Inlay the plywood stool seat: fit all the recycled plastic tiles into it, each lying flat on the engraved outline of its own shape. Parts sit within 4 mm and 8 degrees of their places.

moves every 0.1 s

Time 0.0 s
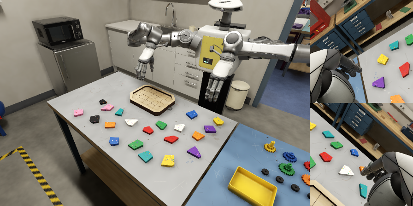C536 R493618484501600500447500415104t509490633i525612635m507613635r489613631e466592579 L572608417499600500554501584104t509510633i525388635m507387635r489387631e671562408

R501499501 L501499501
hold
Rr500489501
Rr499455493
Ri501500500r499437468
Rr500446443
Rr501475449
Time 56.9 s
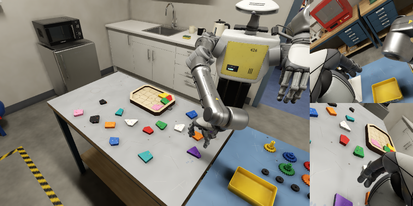C536 R553652380499600502447498585066t512510634i525592636m507592636r489544571e557580439 L613578373499600500542501591104t509510633i525388635m507387635r489387631e712547393

R499541502
R499527502
hold
R500500502
hold
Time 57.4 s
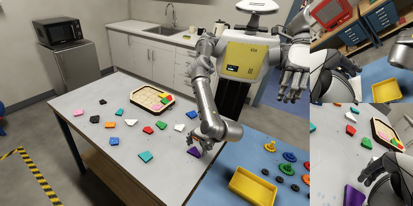C536 R553664380499600502447498585068t512509634i525592636m507593636r489544571e559588438 L613578373499600500542501591104t509510633i525388635m507387635r489387631e712547393

R500500503
R500507504
R500516504
R501517504
R500512503
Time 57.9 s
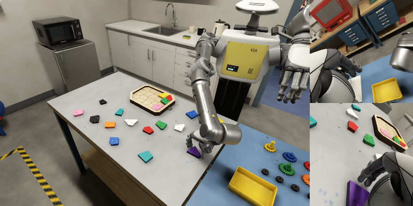C536 R553669381499600502447498585068t512509634i525592636m507593636r489544571e560591438 L613578373499600500542501591104t509510633i525388635m507387635r489387631e712547393

R500506503
hold
hold
hold
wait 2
R498499503
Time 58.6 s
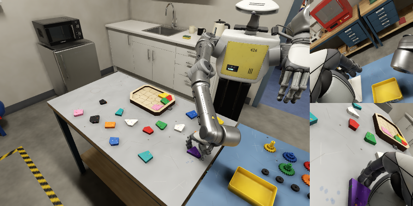C536 R553671381499600501447498585068t512509634i525592636m507593636r489544571e560593438 L613578373499600500542501591104t509510633i525388635m507387635r489387631e712547393

R498499504
hold
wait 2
Rt500502500i500498500m500497500
Rt501504500i500496500m500495500
Ri500496500m500495500
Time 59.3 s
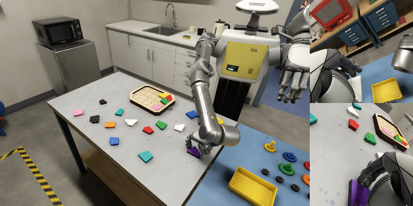C536 R553671381499600501447498585064t512510634i525591636m507590636r489544571e559592438 L613578373499600500542501591104t509510633i525388635m507387635r489387631e712547393

Rt501503500i500496500m500495500
Rt501503500i500495500m500495500
Rt501503500i500495500m500495500
Rt500499500i500495500m500500499
Rt500503500i500499500m500498500
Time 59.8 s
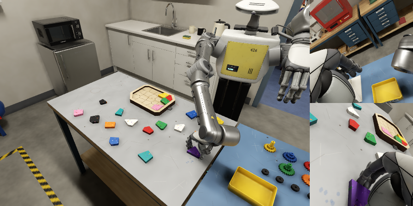C536 R553671381499600501447498585057t512512634i525585636m507586636r489544571e559592438 L613578373499600500542501591104t509510633i525388635m507387635r489387631e712547393

R500496502t501509499i500498499m500496499r500500498
R500489502t501516498i500496499m500493498r500500497
R499480505t501516498i499494499m500493498r500500497
R497470512t501515498i499492499m500491498r500500497
R492466522500498499500t501515498r500500497
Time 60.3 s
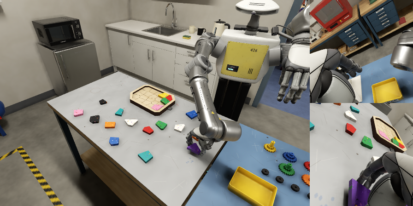C536 R553664383498600501447498585055t513514634i525585635m507586635r489544568e555585439 L613578373499600500542500591104t509510633i525388635m507387635r489387631e712547393

R484471538500496499500t501515498r500500497
R477481551499494498500t501515499r500501497
R474490557499494498500t501515499r500501497e448469537
R473496560500494498500t501515499r500501497e454476538
R475498560500493498500t501516498r500501497
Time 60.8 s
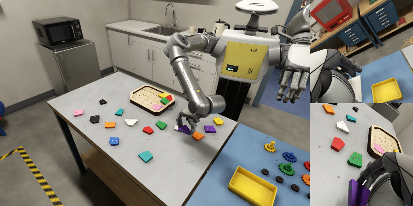C536 R542655407500600498439502579055t512513634i525584635m507585635r489545563e528566457 L613578374499600500542501591104t509510633i525388635m507387635r489387631e712547393

R475499560500493497500t501516498
R474500561500493498500t501516498r500501498
R474501561500493498500t501516498r500501499
R475501561500493498500t501516498
R475501560500493498500t501515498
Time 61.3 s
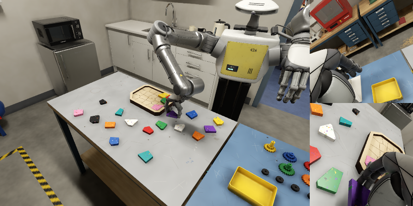C536 R529656438504600496429506570055t513514634i525584635m507585635r489546560e509558483 L613578374499600500542500591104t509510633i525388635m507387635r489387631e712547393

R475500560500494499500t501515498e477491554
R475500561500494499500t501516498e480491558
R476499559500493499500t501516499e483494561
R478500554500494499500t501516499e486498560
R482503546500495499500t501516498e491501551
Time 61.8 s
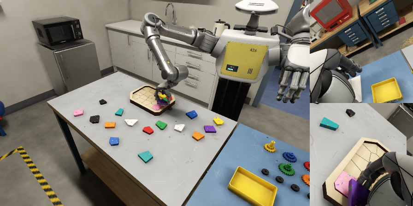C536 R516656469508600494421510561055t512513634i525584635m507585635r489546560e498555515 L613578374499600500542501591104t509510633i525388635m507387635r489387631e711547393

R487507535500496500500t501516498e495502536
R493509520500498500500t501516498e498503516
R497509508t501515498
Rt501515498
Rt501516498
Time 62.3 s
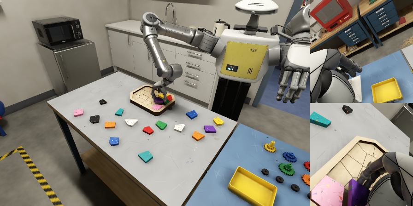C536 R511660478509599494419511558055t512513634i525584635m507585635r489546560e497556525 L612578374500600500542500591104t509510633i525388635m507387635r489387631e711547393

Rt501516498
Rt501516498
R501499501t501516498
Rt501516498
R501499499t501516498
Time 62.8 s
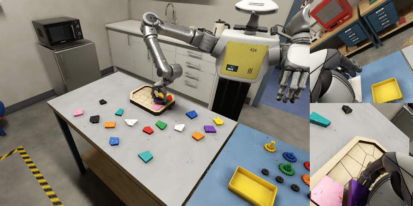C536 R511660478509599494419510558055t513513634i525584635m507585635r489546560e497556525 L612578374500600500542501591104t509510633i525388635m507387635r489387631e711547393

R502499499t501516498
Rt501516498
Rt501515498m499491498
R501499500t501515498
Rt501516498
R501501500t501516499i500493500
R501504500501500499500t501516499
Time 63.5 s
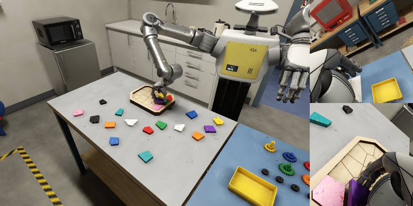C536 R512660478509599494419510558055t513513634i525584635m507585635r489546560e497556524 L612578374500600500542501591104t509510633i525388635m507387635r489387631e711547393

R501509500t501516498
R501512501501500500500t501516498
R501510501t501516498
Rt501516498
R504500499t501516498
